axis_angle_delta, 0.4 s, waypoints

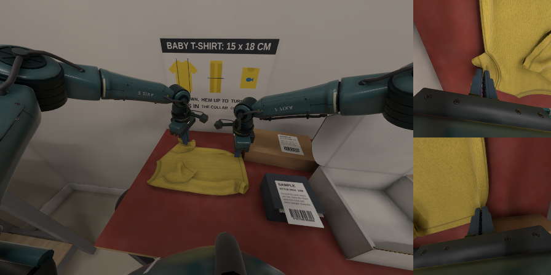R 532 -65 25, 11 0 -99, 99 5 11, 3. L 561 153 47, 12 0 -99, -94 33 -11, 4. Base. Head 7 38. Camera 115 10 421, 78 9 -61, 12 -99 0

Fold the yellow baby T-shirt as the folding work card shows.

right position: -1.0 -0.1 0.8; rotation: 0.01 -1.00 0.00 5.5; gripper: 0.2
left position: -2.6 -0.2 2.5; rotation: -0.14 -0.60 0.79 9.0; gripper: 0.0
base: 0.0 0.0 0.0
